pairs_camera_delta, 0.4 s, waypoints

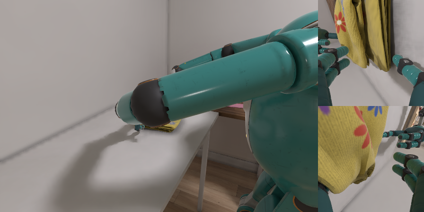R -6 -24 1004, -49 75 -45, -3 -53 -85, 75, tips 0 -47 146, 12 45 147, -12 45 147. L -60 52 878, 23 18 96, -37 93 -8, 74, tips 0 46 146, 12 -45 147, -12 -45 147. Base. Camera 1229, -1 -93 -37

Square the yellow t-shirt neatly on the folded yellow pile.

R: position x=+0 y=+0 z=+0 grip=-1 thumb thumb_x=+0 thumb_y=+1 thumb_z=+0 index index_x=+0 index_y=+1 index_z=+0 middle middle_x=+0 middle_y=+1 middle_z=+0 | L: position x=+24 y=-20 z=-19 grip=+1 thumb thumb_x=+0 thumb_y=+0 thumb_z=+0 index index_x=+0 index_y=-1 index_z=+0 middle middle_x=+0 middle_y=+0 middle_z=+0 | base forward=+0 left=+0 turn_left=+0.0
